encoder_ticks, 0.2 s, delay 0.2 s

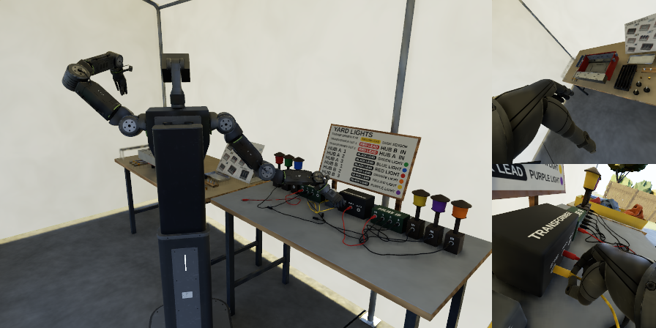R joints -2 33 82 49 -31 -50 93, 43 -808 860, 16 -39 -91, -89 -46 4, 0, tips 14 30 90, 16 45 92, 6 38 53, -8 36 47, -18 35 43. L joints -8 131 35 97 116 -70 30, 478 305 1435, 0 0 -100, -100 0 0, 81, tips 13 10 103, 18 -89 104, 3 -90 105, -11 -90 102, -24 -88 86. Torso joints 861. Base. Camera -1462 -54 1570, 95 -16 -28, -17 -99 0
2029,2424,2977,2611,1698,1474,3101,0,14,30,90,16,45,92,6,38,53,-8,36,47,-18,35,43,1952,3536,2441,3154,3373,1251,2384,81,13,10,103,18,-89,104,3,-90,105,-11,-90,102,-24,-88,86,861,0,0,2048

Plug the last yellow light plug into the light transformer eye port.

2038,2451,2969,2565,1687,1487,3117,0,16,40,85,18,35,86,6,38,53,-8,36,46,-18,35,43,1949,3539,2442,3153,3374,1253,2385,81,13,10,103,18,-89,104,3,-90,105,-11,-90,102,-24,-88,86,861,0,0,2048
